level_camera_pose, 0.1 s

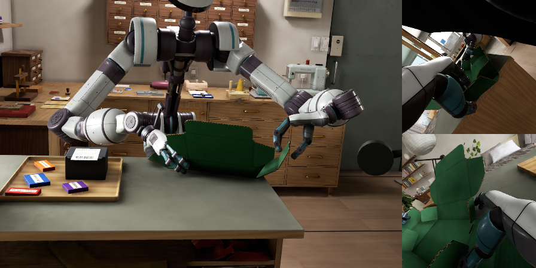R -13 476 1528, 87 50 -5, -5 0 -100, 119, tips 21 -35 139, 30 151 139, 6 151 140. L 315 414 1492, -38 89 -27, 92 34 -18, 34, tips 21 -31 153, 30 -85 155, 6 -85 155. Base. Camera 1361, 1 24 97, 100 -6 0
R497619632587550495495500400119t500500500i500500500m500500500 L579603623462589473592534482034t500500500i500500500m500500500 B500500500

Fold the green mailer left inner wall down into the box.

L579603623462589473592534482029t500496500i500503500m500504500
